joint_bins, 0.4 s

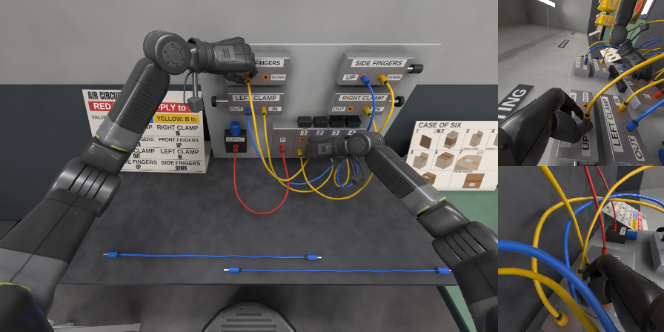R joints 43 39 -42 79 70 -48 -91, 616 -242 83, 72 -14 -68, 2 98 -17, 0, tips 28 44 120, 15 62 126, 7 45 63, -10 43 56, -22 42 51. L joints 66 18 -37 87 66 -58 -54, 615 4 371, 72 -24 -66, 1 94 -34, 1, tips 24 -35 124, 16 -56 125, 6 -45 63, -10 -43 56, -22 -42 51. Torso joints 378. Base. Head 0 48. Camera 69 -1 619, 67 0 -74, 0 -100 0

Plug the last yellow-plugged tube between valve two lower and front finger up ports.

126 131 128 133 126 128 131 0 127 121 134 126 135 135 128 128 128 128 128 128 128 128 128 127 129 128 133 126 127 132 0 128 128 128 128 128 128 128 128 128 128 128 128 128 128 128 128 128 128 128 128 128
